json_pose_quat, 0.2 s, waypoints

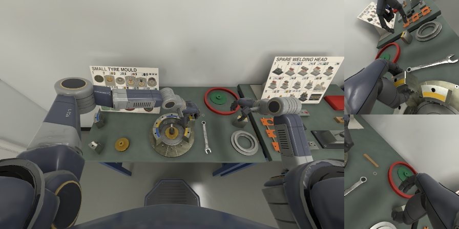R 469 -344 172, 0 0 -100, 98 18 0, 54, tips 15 12 124, 23 81 126, 6 81 125, -10 40 66, -21 39 59. L 467 -102 129, 1 -4 -100, -36 93 -4, 34, tips 13 -23 124, 24 -71 125, 6 -72 126, -10 -43 56, -22 -42 50. Base. Head 0 56. Camera 106 -2 705, 56 0 -83, 0 -100 0
{"right": {"position": [0.469, -0.344, 0.172], "rotation": [0.001, -0.642, -0.767, -0.001], "gripper": 0.054, "thumb": [0.015, 0.012, 0.124], "index": [0.023, 0.081, 0.126], "middle": [0.006, 0.081, 0.125], "ring": [-0.010, 0.040, 0.066], "little": [-0.021, 0.039, 0.059]}, "left": {"position": [0.467, -0.102, 0.129], "rotation": [0.000, 0.183, -0.983, 0.022], "gripper": 0.034, "thumb": [0.013, -0.023, 0.124], "index": [0.024, -0.071, 0.125], "middle": [0.006, -0.072, 0.126], "ring": [-0.010, -0.043, 0.056], "little": [-0.022, -0.042, 0.050]}, "base": [0.000, 0.000, 0.000], "head": [0.002, 0.972]}

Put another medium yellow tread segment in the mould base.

{"right": {"rotation": [0.000, -0.642, -0.767, 0.000], "middle": [0.007, 0.082, 0.125]}, "left": {"position": [0.467, -0.101, 0.097], "rotation": [-0.001, 0.184, -0.983, 0.025], "gripper": 0.019, "thumb": [0.018, -0.064, 0.106], "index": [0.021, -0.046, 0.117], "middle": [0.005, -0.048, 0.116]}}
